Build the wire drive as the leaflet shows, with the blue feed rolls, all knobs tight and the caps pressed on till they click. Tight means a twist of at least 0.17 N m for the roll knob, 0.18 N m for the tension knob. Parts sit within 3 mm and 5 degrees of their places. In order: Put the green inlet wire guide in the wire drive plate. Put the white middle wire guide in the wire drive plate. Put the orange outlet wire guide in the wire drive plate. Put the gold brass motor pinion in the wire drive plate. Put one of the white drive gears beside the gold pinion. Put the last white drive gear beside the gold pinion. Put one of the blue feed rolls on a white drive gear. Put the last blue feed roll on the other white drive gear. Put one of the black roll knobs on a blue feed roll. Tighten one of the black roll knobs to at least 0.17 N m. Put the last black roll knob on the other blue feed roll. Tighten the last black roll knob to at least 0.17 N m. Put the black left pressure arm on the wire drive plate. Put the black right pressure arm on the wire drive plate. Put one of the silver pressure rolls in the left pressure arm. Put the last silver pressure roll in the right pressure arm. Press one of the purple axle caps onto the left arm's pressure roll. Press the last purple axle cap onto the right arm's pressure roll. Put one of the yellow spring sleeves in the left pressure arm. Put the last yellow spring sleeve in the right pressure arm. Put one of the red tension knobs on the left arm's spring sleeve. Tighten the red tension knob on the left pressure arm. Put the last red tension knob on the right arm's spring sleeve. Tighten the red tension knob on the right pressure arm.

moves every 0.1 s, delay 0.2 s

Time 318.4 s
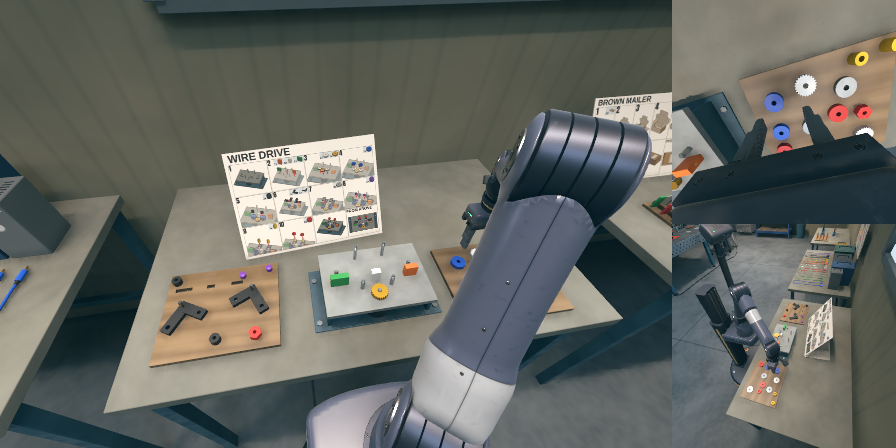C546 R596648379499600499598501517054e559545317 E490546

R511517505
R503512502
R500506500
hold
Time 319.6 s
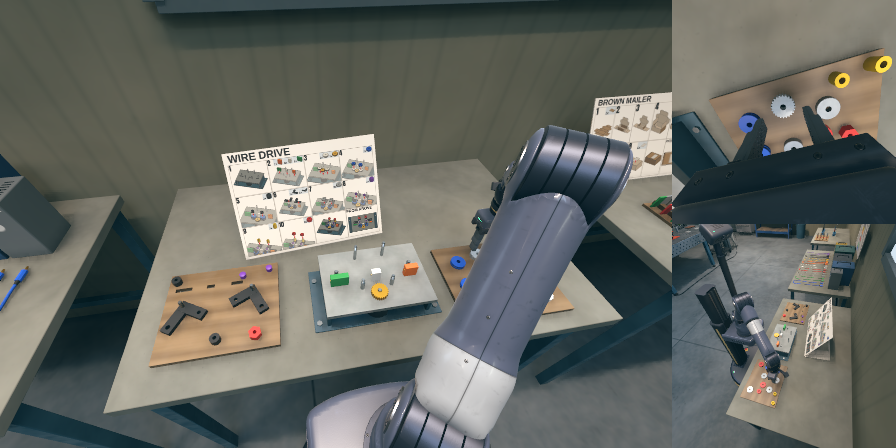C546 R602655382500600500598500517054e564551322 E490546

R499503501
R499509502
R500515501
R500518500500499500500
R500517499
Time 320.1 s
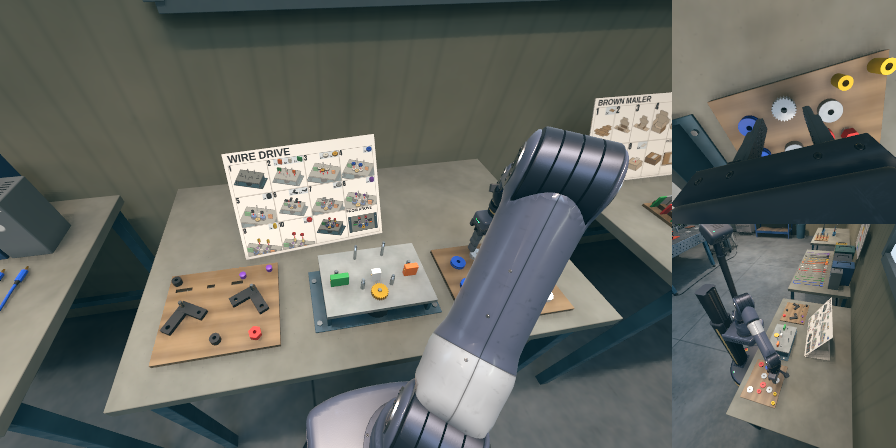C546 R602659382500600500598500517054e565552323 E490546

R500513499
R500509499
R499505499
R499502499
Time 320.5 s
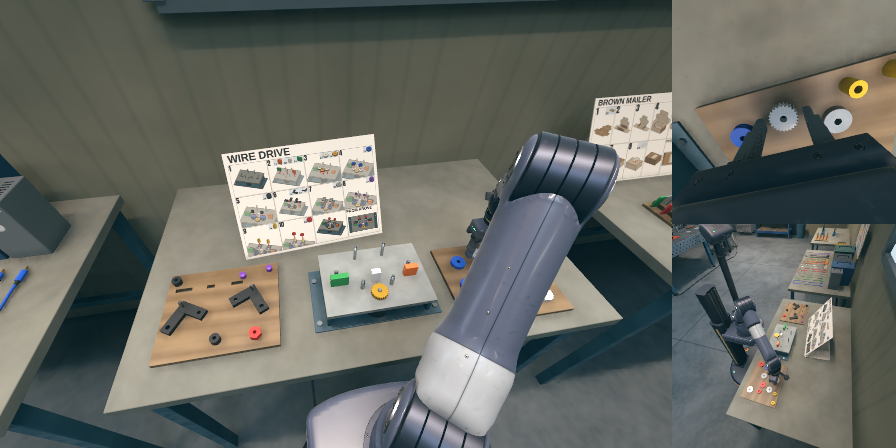C546 R602665382500600500598500518054e566555326 E490546

hold
hold
R500499499500500500460
R500499499500500500460
R500499500500500500460
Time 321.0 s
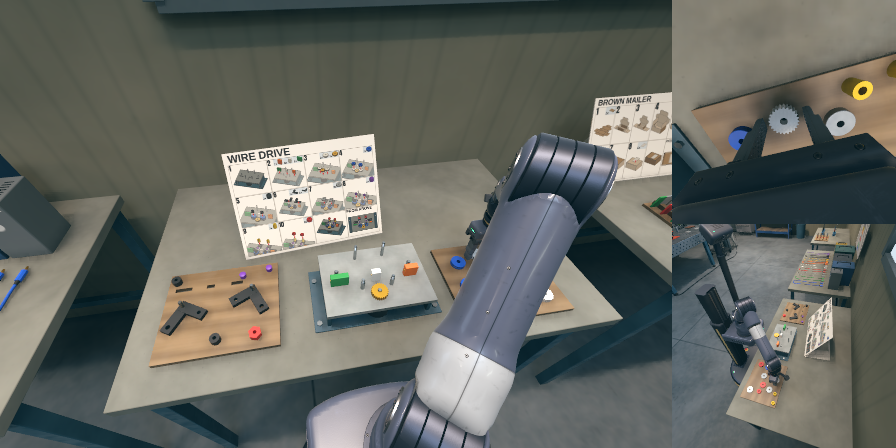C546 R601666382500600500598500518054e566555326 E490546

R500499500500500500460
hold
hold
hold
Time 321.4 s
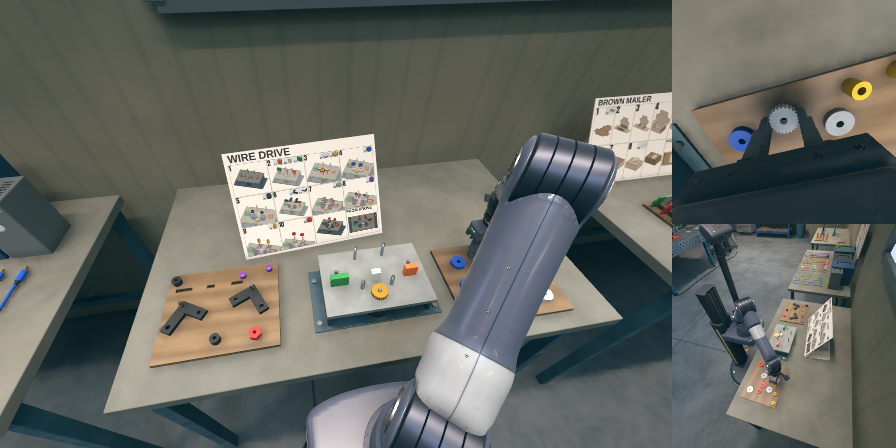C546 R602666382500600500598500518038e566555326 E490546

hold
R499493499
R497486499
R491474497
R484464493500498500500
R471459486500491500500
R459462481500484500500
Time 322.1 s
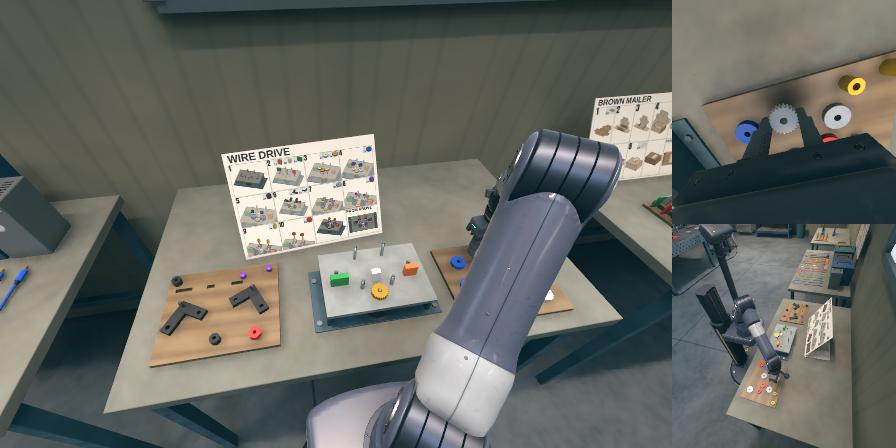C546 R599658382500600500598500519038e562549321 E490546

R450469478500478500500
R446477476500474500500
R443483475500472501500
R441487476499471501500
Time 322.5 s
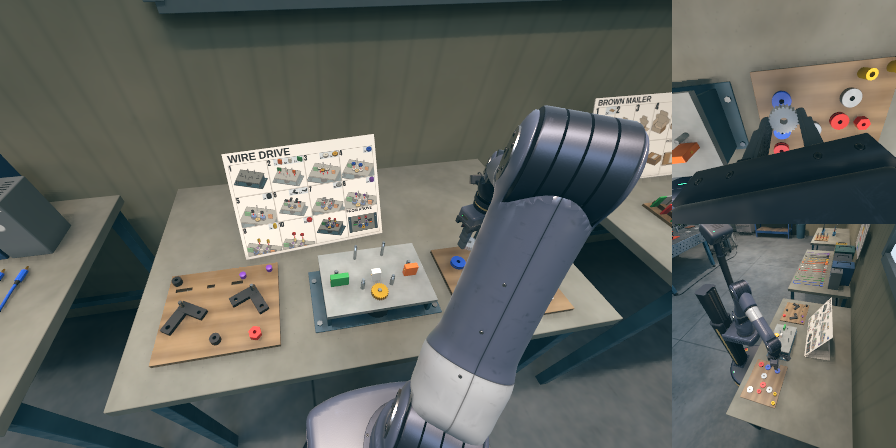C546 R581643374501600500590499544038e548537307 E490546

R441490476499471500500
R442492476500470501500
R442492474500470501500
R441493474499471501500
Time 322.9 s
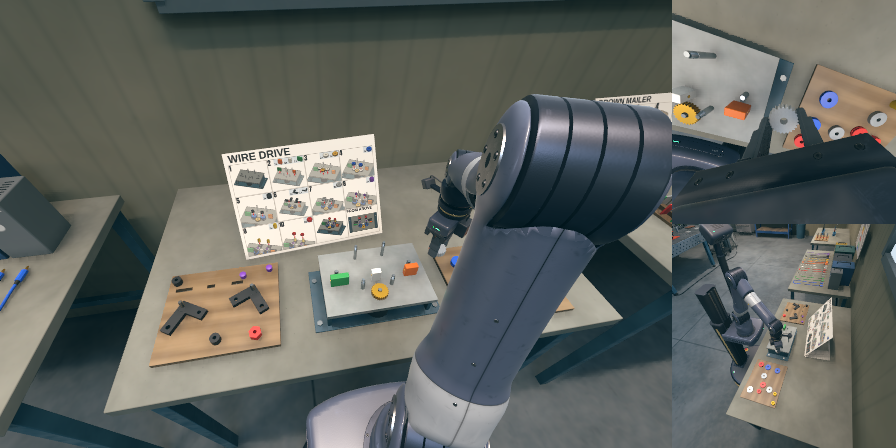C546 R555638363501600500564499577038e537531294 E490546

R442493475499471501500
R445493477500473501500
R453497480500480501500
R462503483500488501500
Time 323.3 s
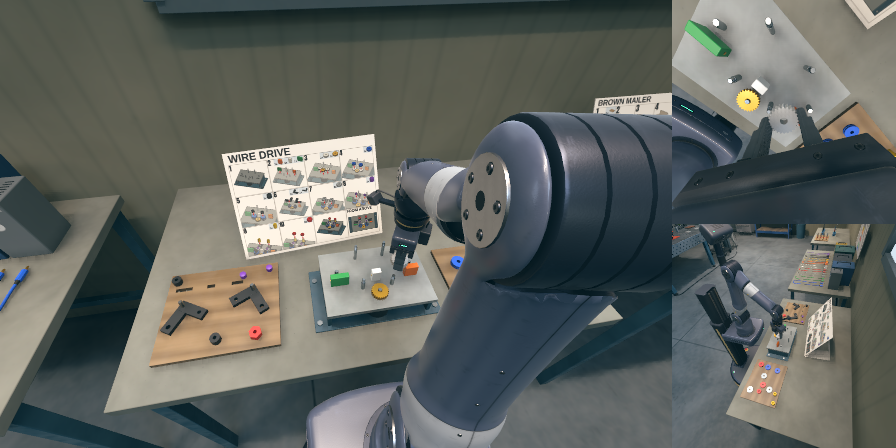C546 R530635353501600500525500597038e531528281 E490546

R476511489499495501500
R488515495
R496513499
R499508500
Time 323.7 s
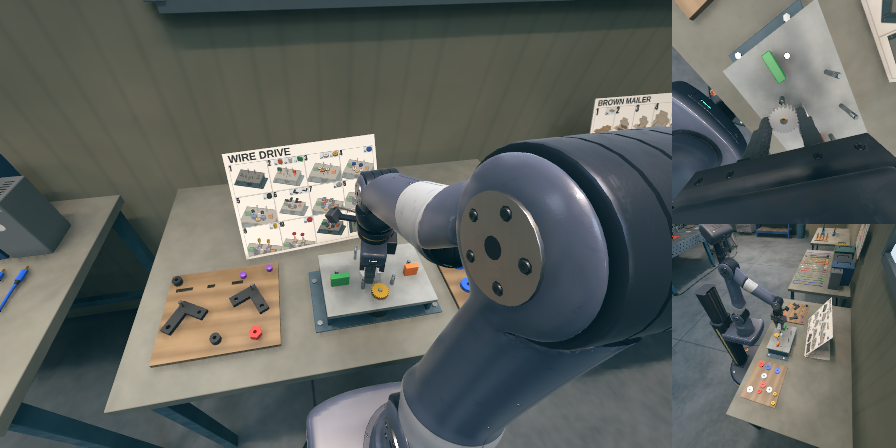C546 R516637346500600500510500600038e530528281 E490546

R500504500
hold
hold
hold
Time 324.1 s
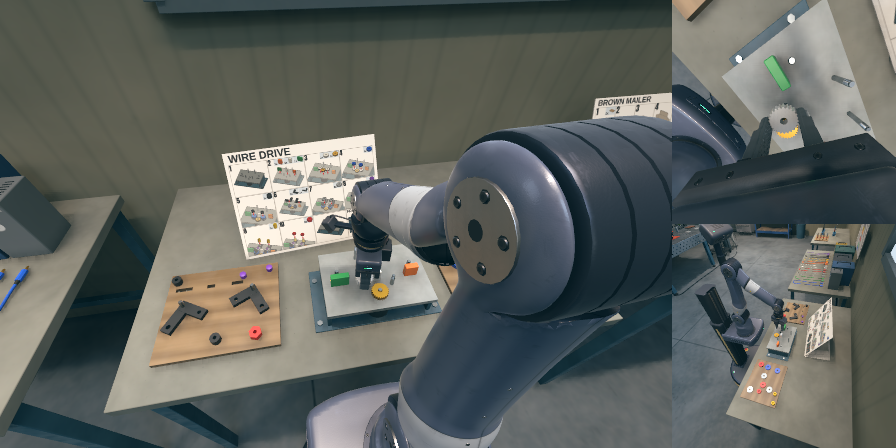C546 R516640346500600499510501600038e529528283 E490546

hold
hold
R501500500
hold
R501500500
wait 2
R500501501
R500504503
R500507503
R500511501
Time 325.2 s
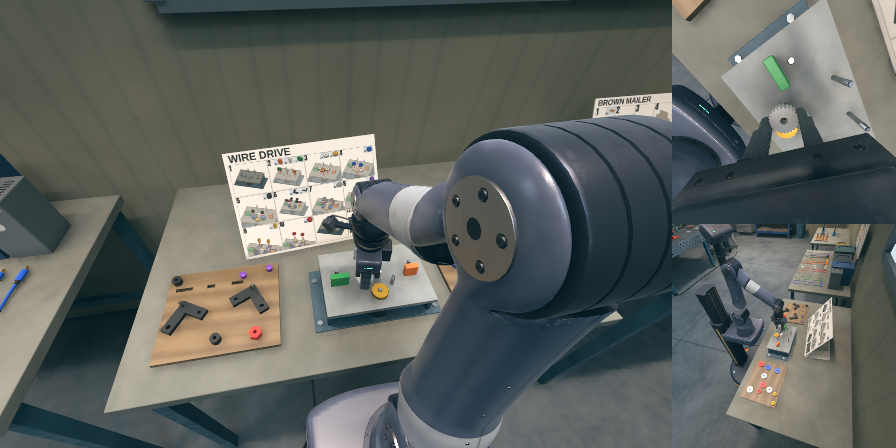C546 R516641347500600499510501600038e529528284 E490546

R501517500
R501520500
R501520500
R501519500
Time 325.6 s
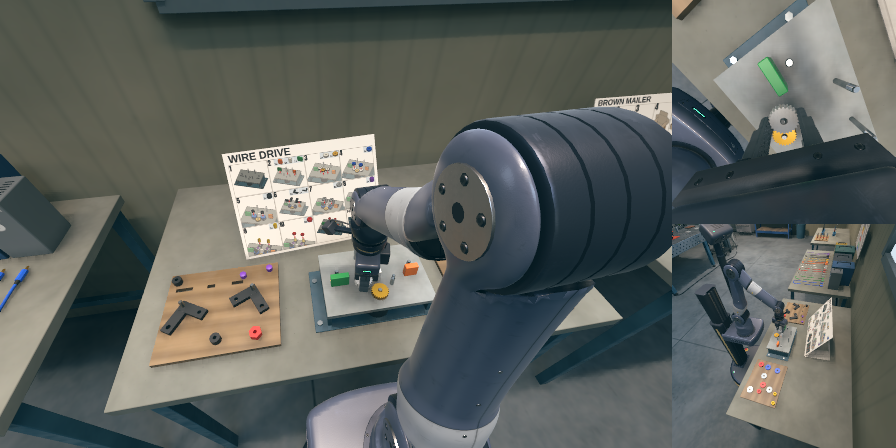C546 R516645347500600499510501600038e528529288 E490546

hold
hold
R501499501501500500500
hold
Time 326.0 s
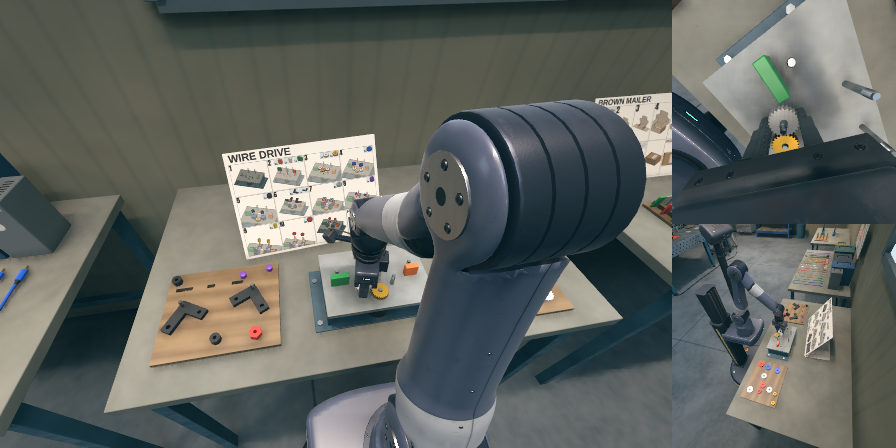C546 R516651347500600499510501600037e528530291 E490546

hold
R501499501500500500515
R501499501500500500510
hold
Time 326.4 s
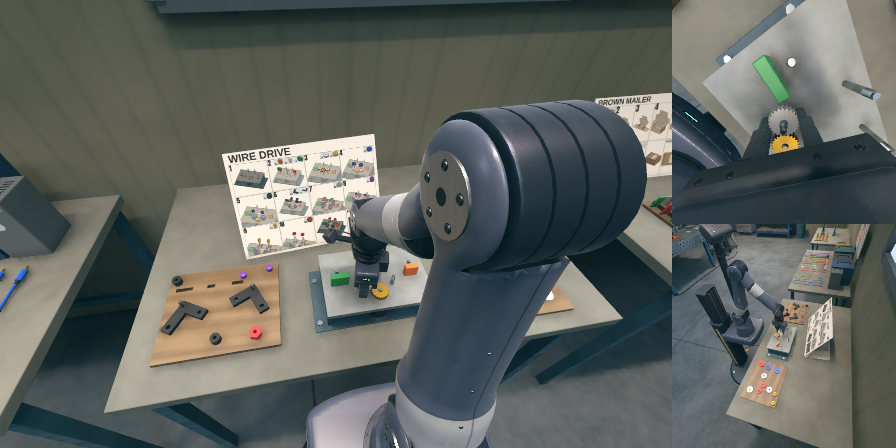C546 R516651347500600500510500600038e528530291 E490546

hold
hold
hold
hold
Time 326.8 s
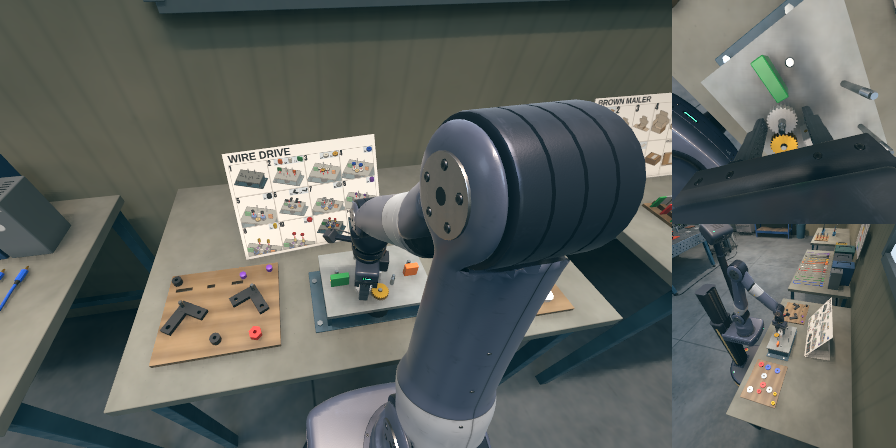C546 R516651347500600500510500600052e528530291 E490546

hold
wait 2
R500494500
R501487499
R503478499
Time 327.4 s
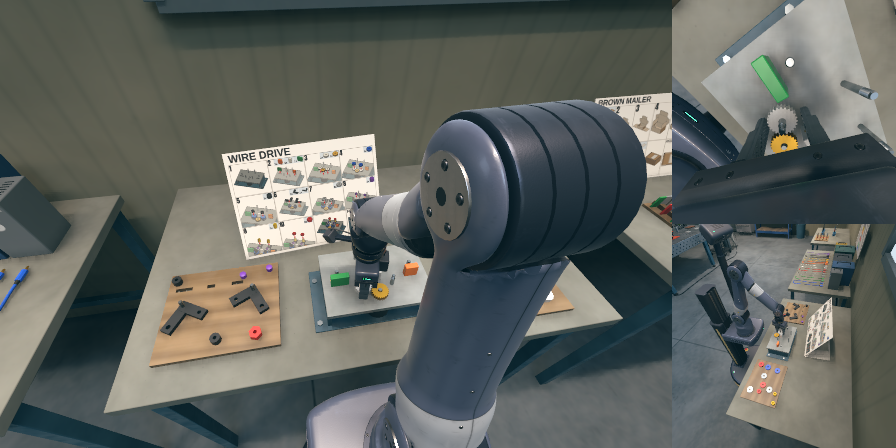C546 R516650347500600500510500600047e528530290 E490546

R508472500
R522474502
R537482502
R550492502
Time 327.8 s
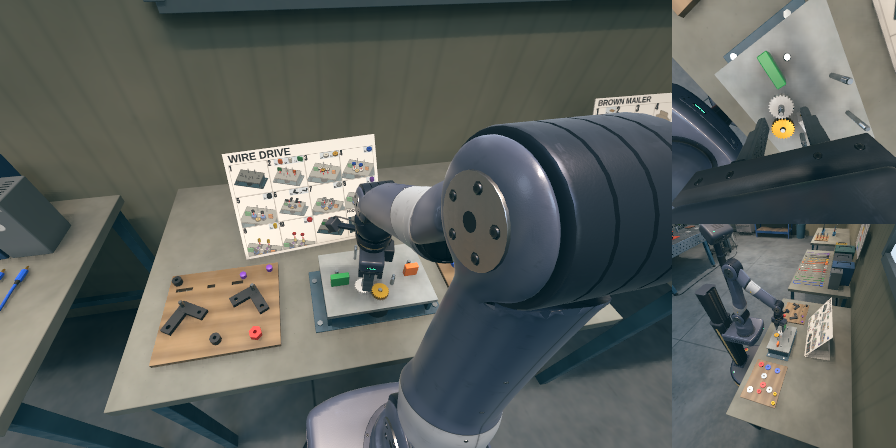C546 R520639347500600500510500600047e530528282 E490546

R558500501500499500506
R562505501
R563507502
R562508501
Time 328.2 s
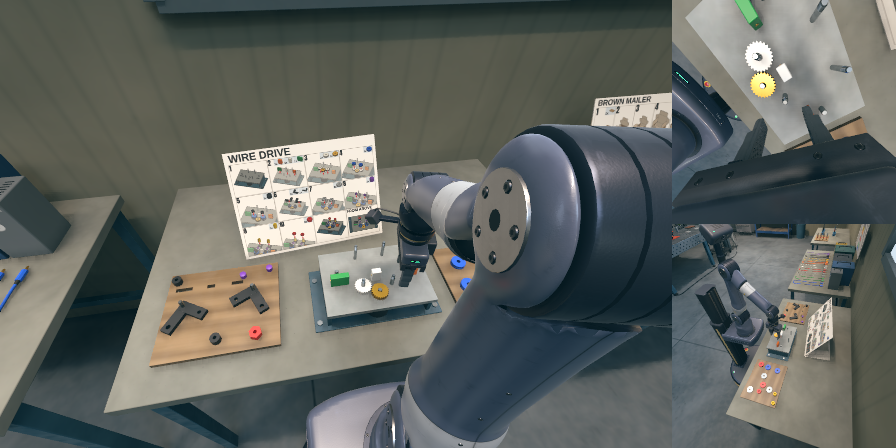C546 R544638348499600500509500600053e534528282 E490546

R561507500
R562507500500499498500
R563507501
R563508502
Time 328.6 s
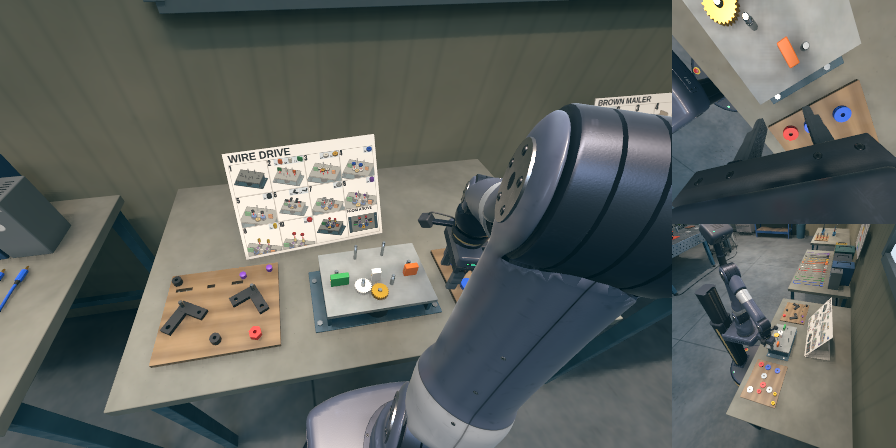C546 R570641348499600500508500600053e541530289 E490546

R562509502
R562509502
R562509502500499499500
R562508502
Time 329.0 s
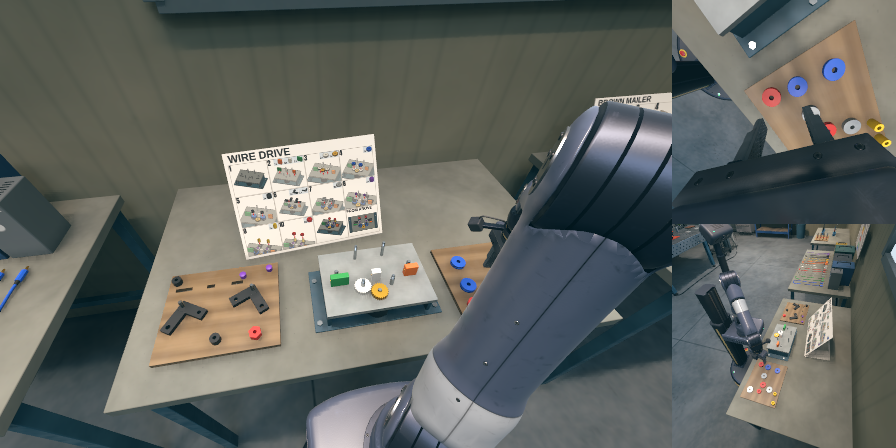C546 R597644349499600500508500600053e554535297 E490546

R562508502
R556509501
R548511501
R536514500
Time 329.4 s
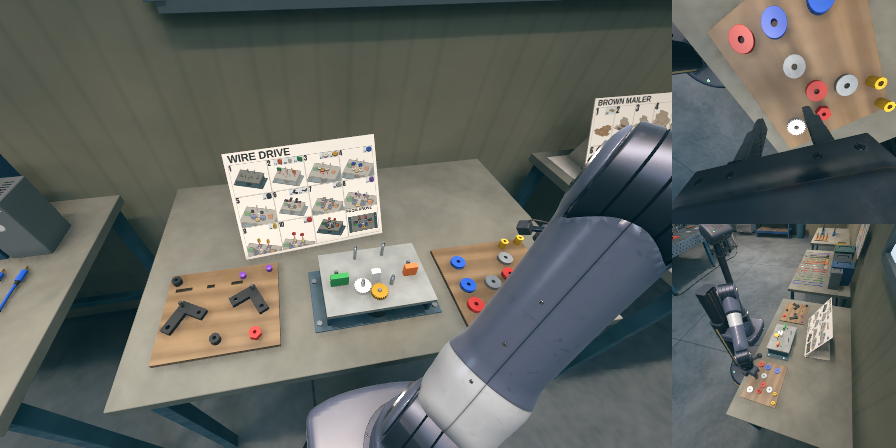C546 R623648350500600500507500600053e570543303 E490546

R522517500
R510515500
R502510500
R500504500
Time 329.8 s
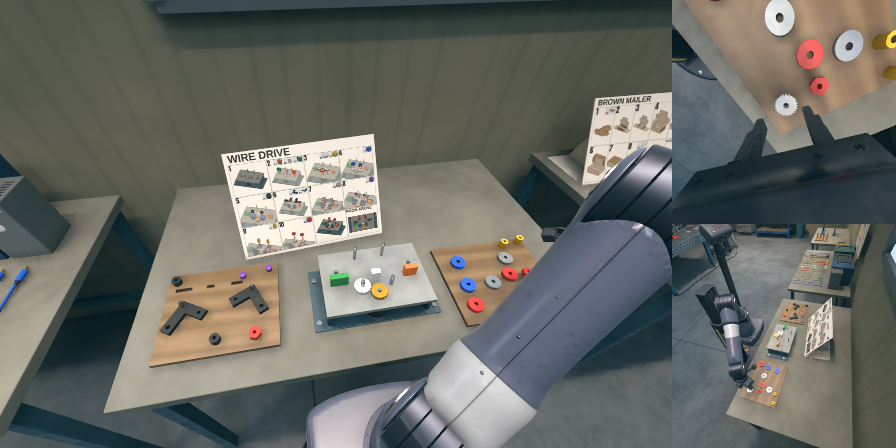C546 R634654350500600500507500600053e578549306 E490546

hold
R499500500
hold
hold
hold
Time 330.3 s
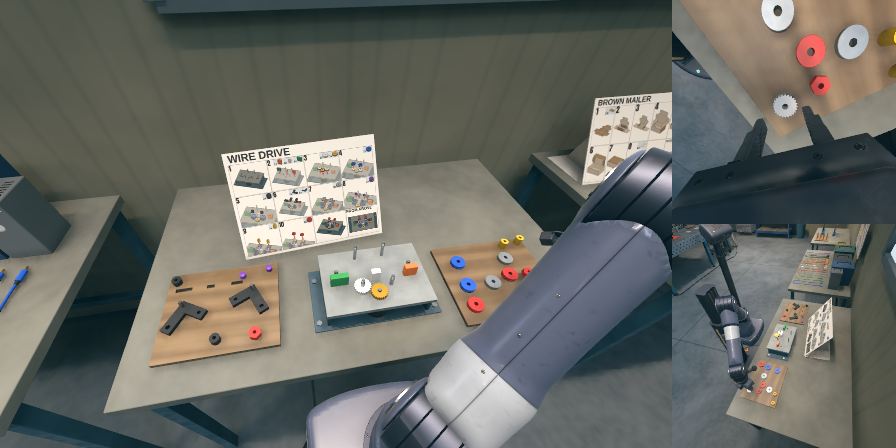C546 R634655350500600500507500600053e578549307 E490546

hold
R499499499
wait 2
R499500500
hold
R499502500
R498505501
R498511502500499500500
R498517502
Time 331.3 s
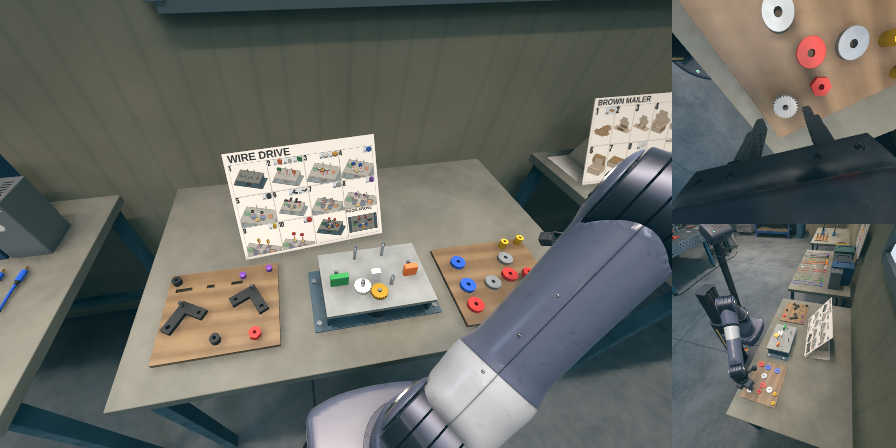C546 R633657350500600500507500600053e579550307 E490546

R499519501
R499516501
R499511500
R499506500
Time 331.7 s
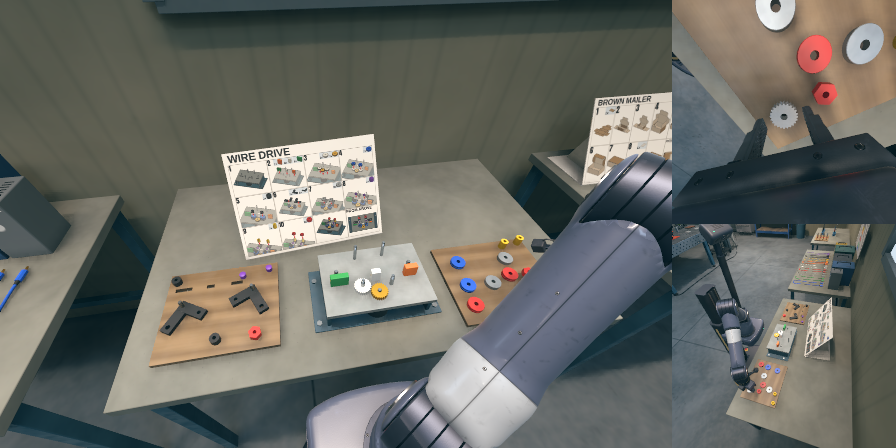C546 R633664351500600500506500600053e581553310 E490546

hold
hold
R499500499500500500460
R500500499500500500460
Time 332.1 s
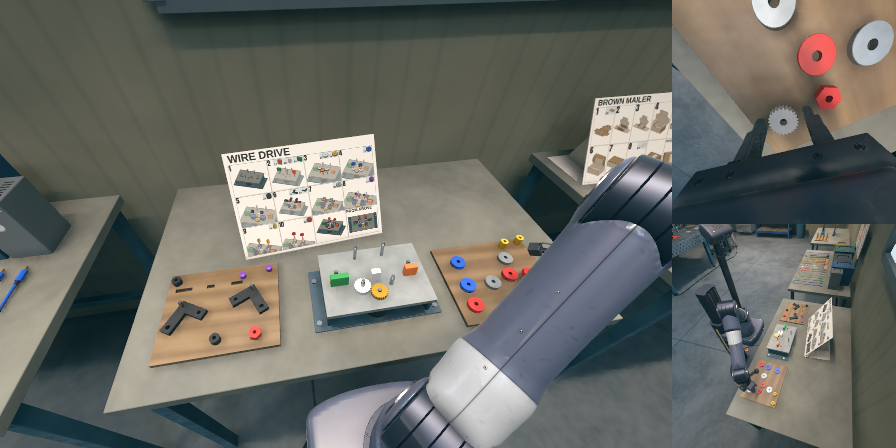C546 R633666351500600500506500600053e582554310 E490546

R500500500500500500460
R499499500500500500460
R499499500500500500490
R500499499500500500490
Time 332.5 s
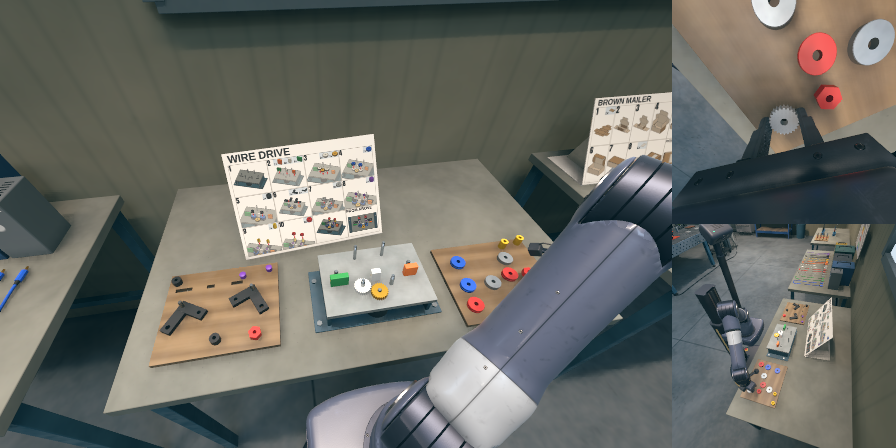C546 R633666351500600500506500600038e582554310 E490546

R500500499500500500490
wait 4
R498494500
R496488500
R486481500
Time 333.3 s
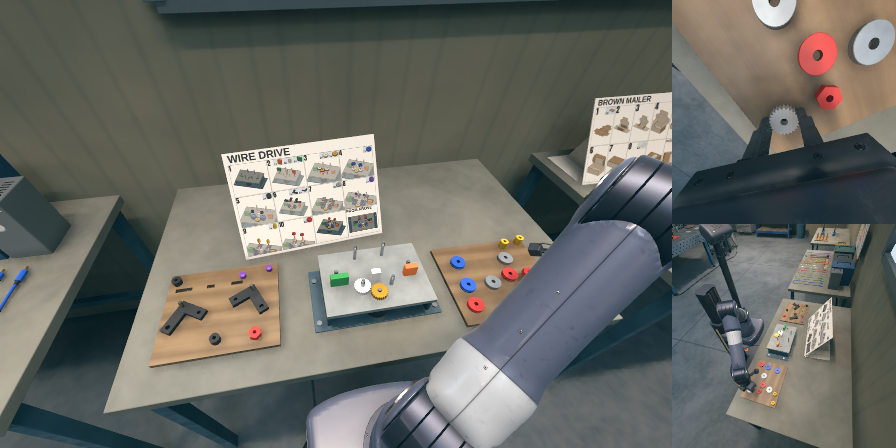C546 R633666351500600500506500600038e581553310 E490546

R474478499500499500500
R459478498
R449480499500498500500
R444482500500497501500
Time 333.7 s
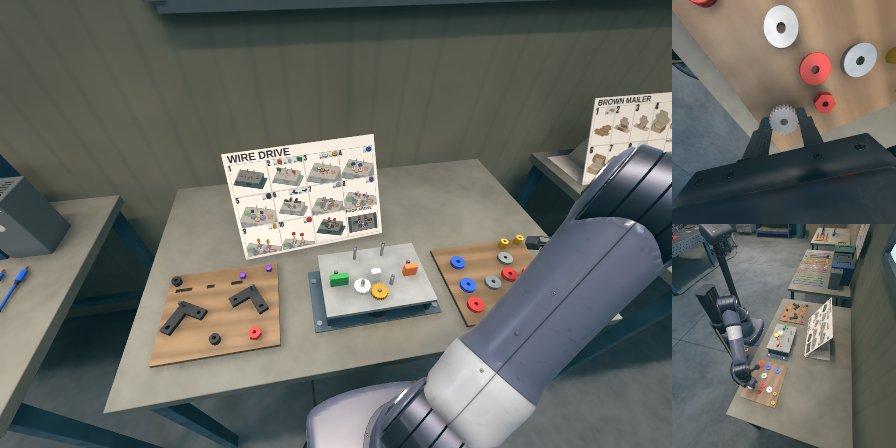C546 R625658351500600500506500600038e572545306 E490546

R443483500500497501500
R442484499500498501500
R442484498500498501500
R441484498500497501500
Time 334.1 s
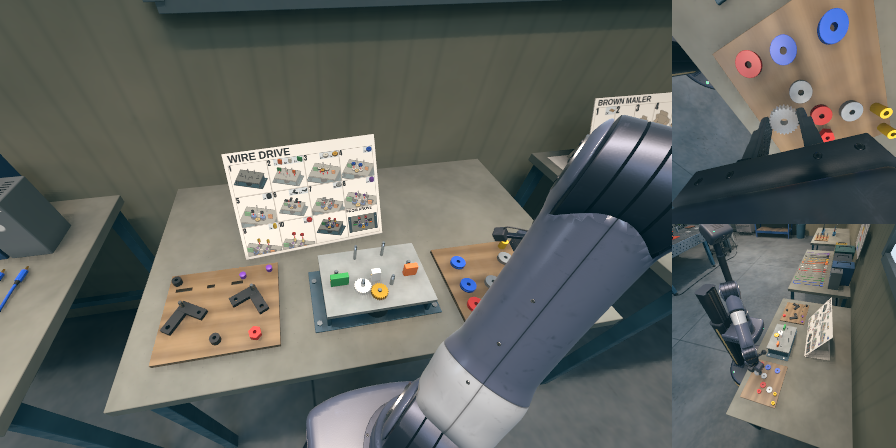C546 R601650351501600500502500600038e557536301 E490546

R441484498500497500500
R442484499500497500500
R443485500500497501500
R443485501500497501500
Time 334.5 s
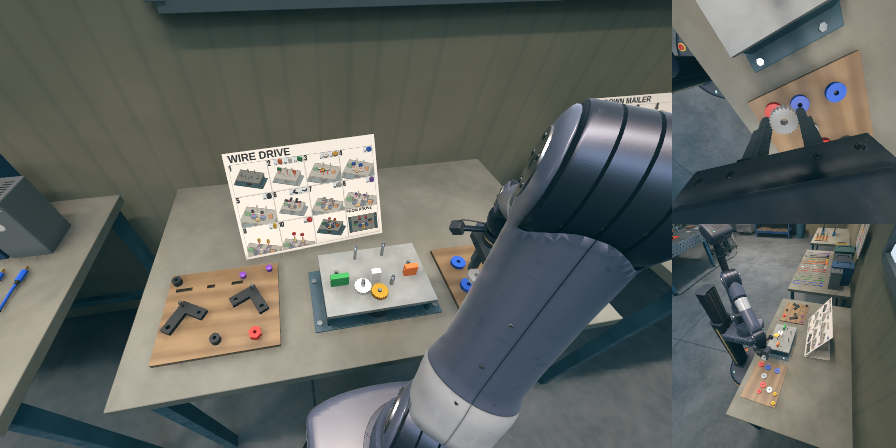C546 R576643350501600500498500600038e542531291 E490546

R442484501500498501500
R444486500500498501500
R449489500500498501500
R458495499
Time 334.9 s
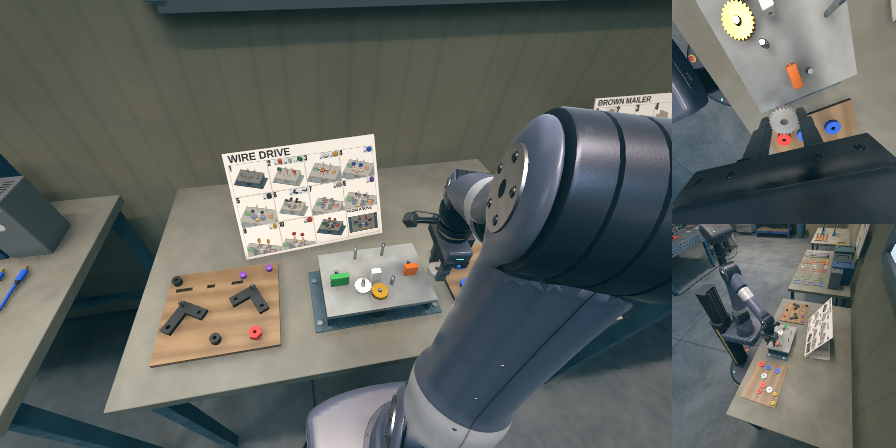C546 R551637350501600500494500600038e534528283 E490546

R467502499499499501500
R480509499
R491513500500500501500
R498511500
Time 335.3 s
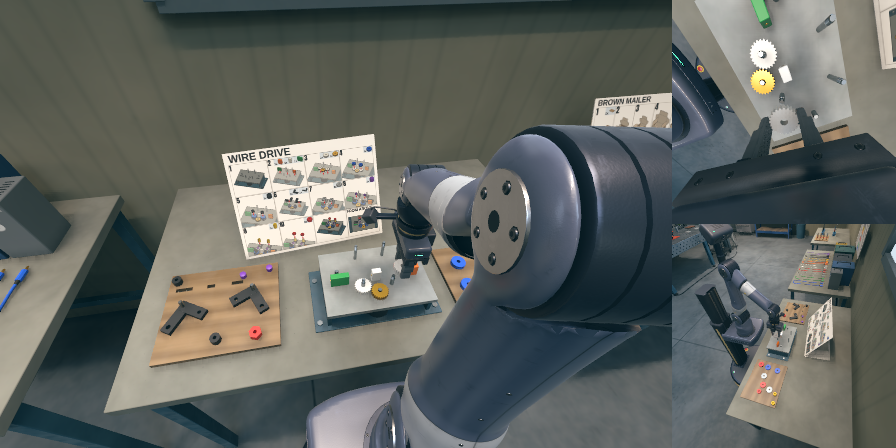C546 R534636350501600500492501600038e532528282 E490546

R500506500
hold
hold
R500500500
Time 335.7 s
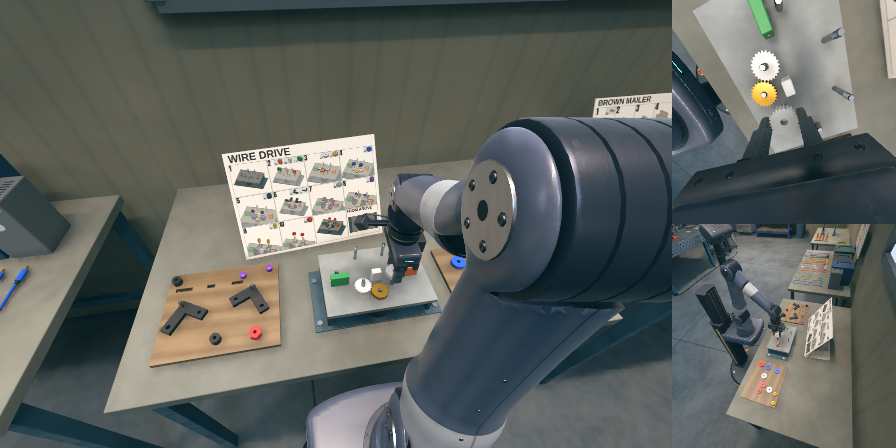C546 R533640350500600500492500600038e532528284 E490546

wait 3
R501500500
R502500500
hold
hold
R500500500
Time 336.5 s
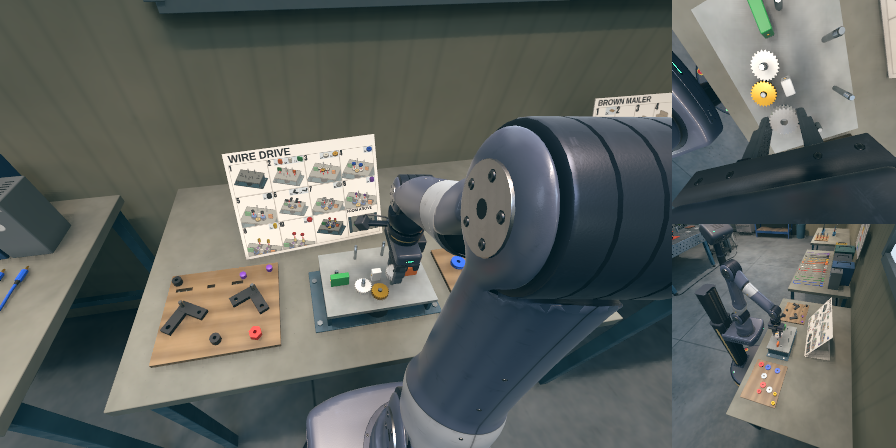C546 R533640350500600500492500600038e532528284 E490546

hold
R500501500
R500503500
R500507500
R500510500
R500514500
R500518500
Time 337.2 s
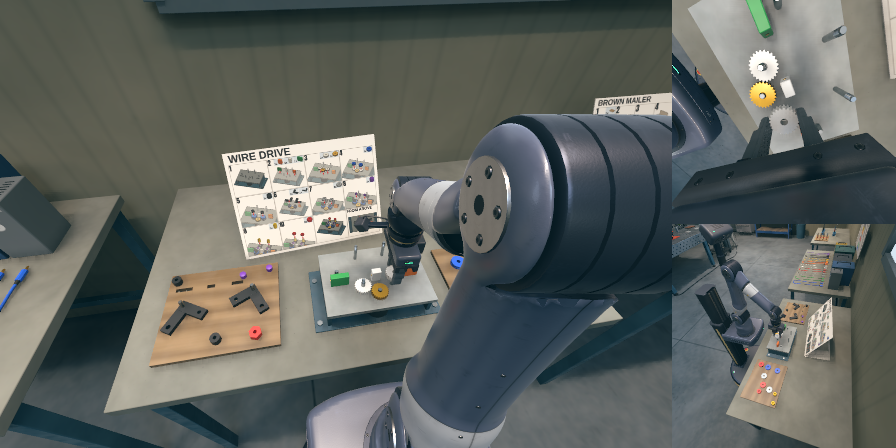C546 R533642350500600500492500600038e532529287 E490546

R500518500
R500513500
R500506500
hold
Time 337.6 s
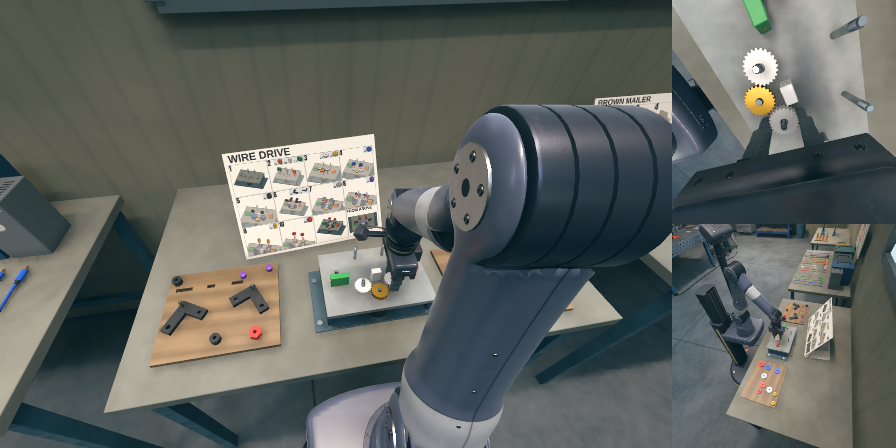C546 R533649350500600499492501600038e532530292 E490546

hold
R500501500500500500514
R500501500500500500510
hold
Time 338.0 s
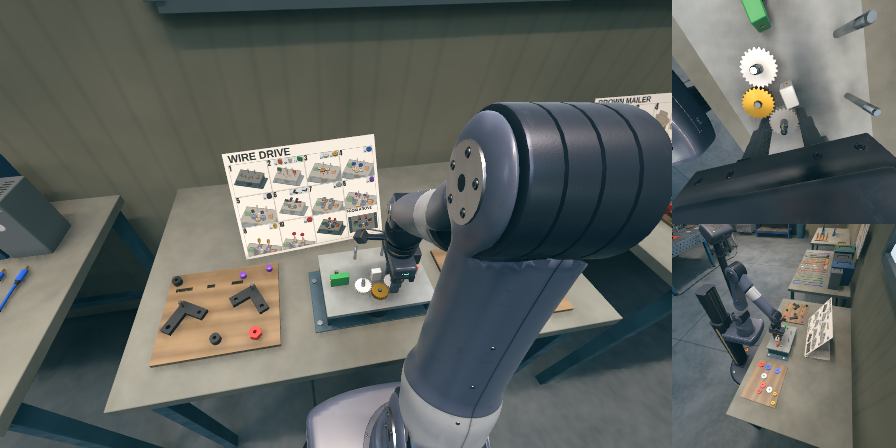C546 R533650350500600500492500600040e532530292 E490546

hold
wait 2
R500494500
R501488500
R506480502
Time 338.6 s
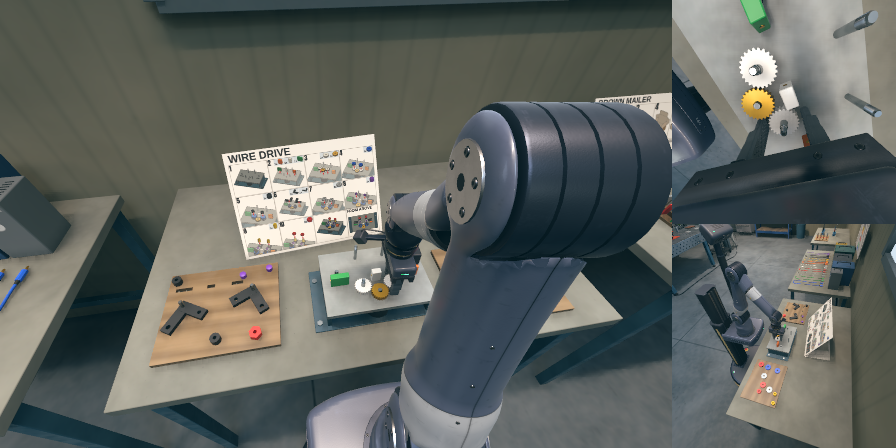C546 R533650350500600500492500600048e532530292 E490546

R513475506
R525477512
R537482518500500500506
R545491522
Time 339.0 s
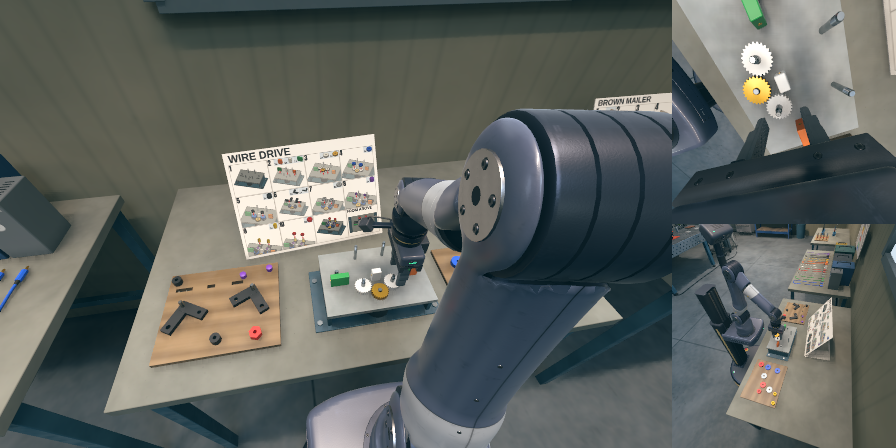C546 R539640353500600500492500600048e533529287 E490546

R549499524500501500500
R551506524
R552510523500501499500
R551512523
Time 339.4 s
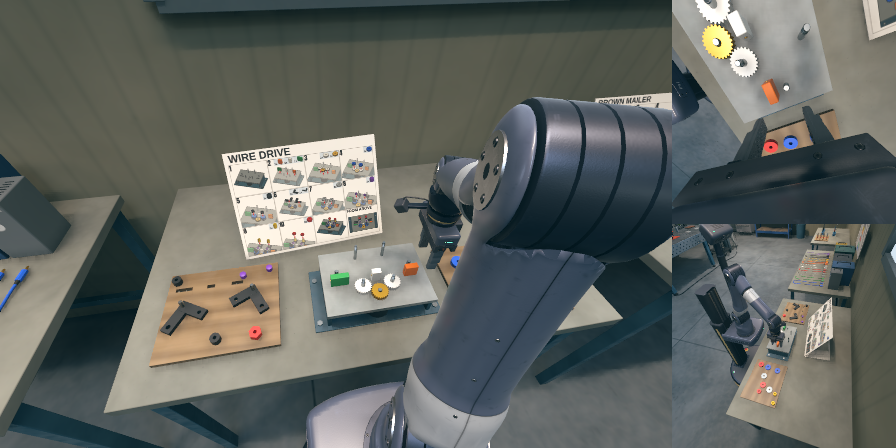C546 R559639363499600500493500600054e540532297 E490546

R548514522
R541519520
R532523517
R520524511
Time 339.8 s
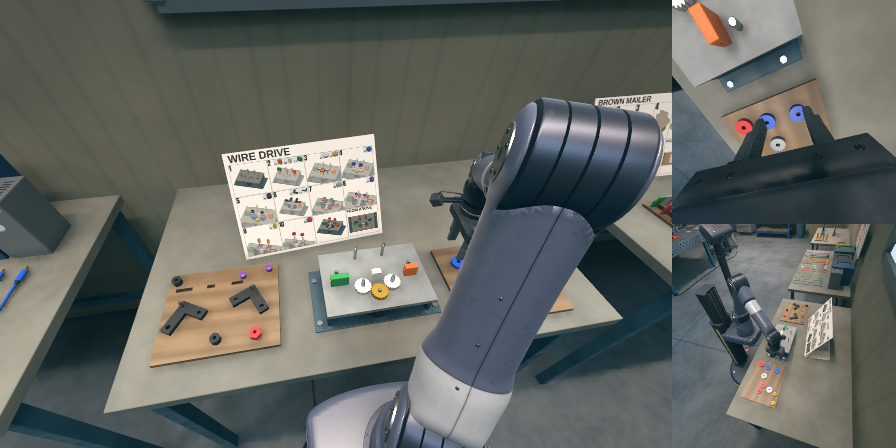C546 R580645372500600500494500600054e550538309 E490546

R510523505
R503516502
R500509501
R499504500
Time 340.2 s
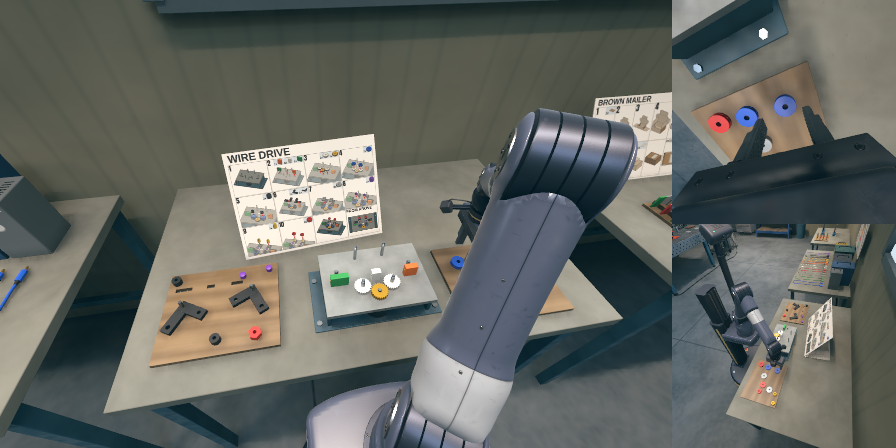C546 R585655375500600500494500600054e555544316 E490546

hold
R500499499500501500500
hold
hold
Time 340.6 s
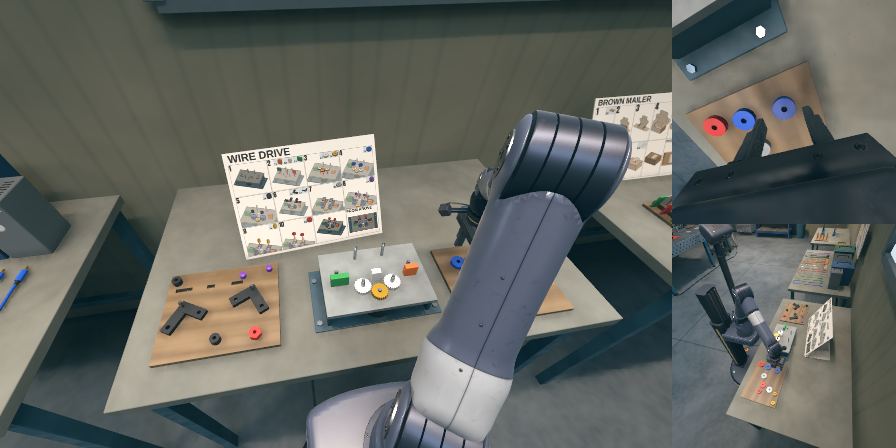C546 R585656376500600500494500600054e556544317 E490546

hold
R500500500
R500502500
R500506500
R500511500
R500518500
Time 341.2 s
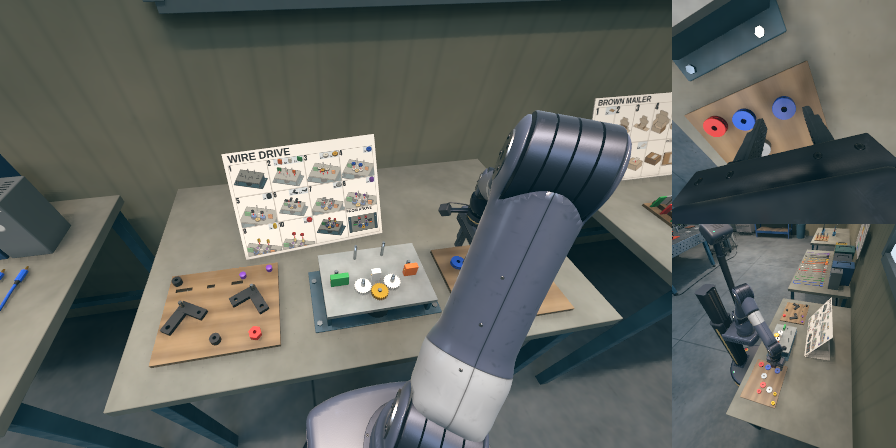C546 R585657376500600500495500600054e556544318 E490546

R500519500
R500516500
R500511500
R500506499
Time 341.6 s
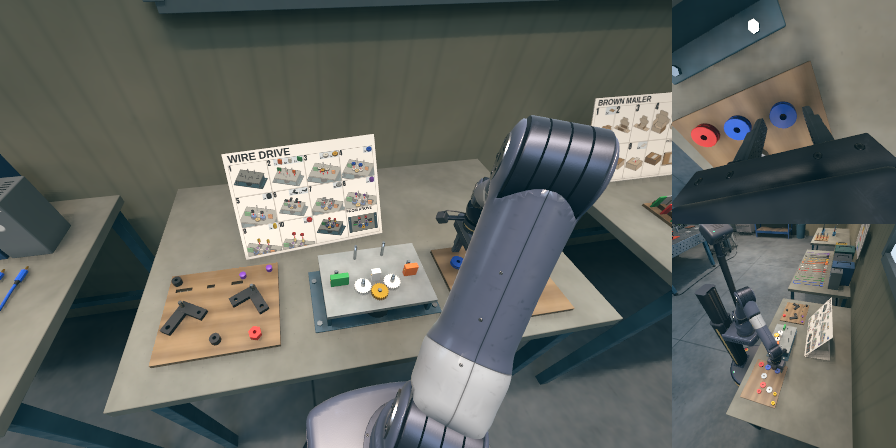C546 R585664376500600500495500600054e558548321 E490546

R500503499
hold
hold
R500499500500500500460
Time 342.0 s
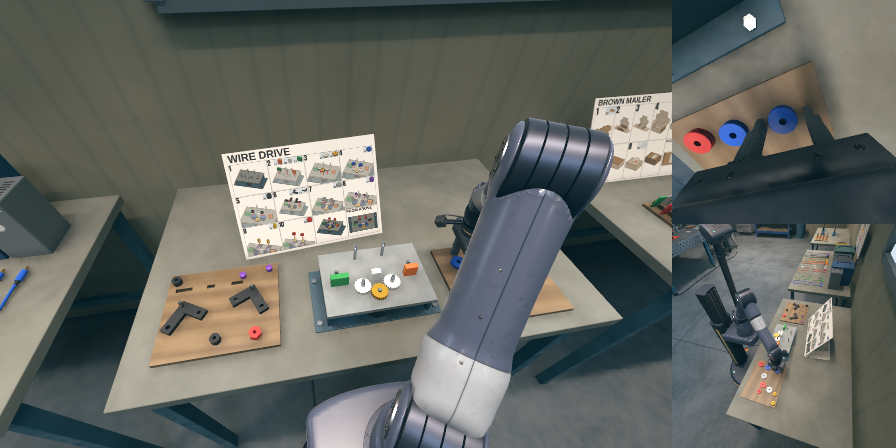C546 R585666376500600500495500600054e558549322 E490546

R500499500500500500460
R500499499500500500460
R500499499500500500460
hold
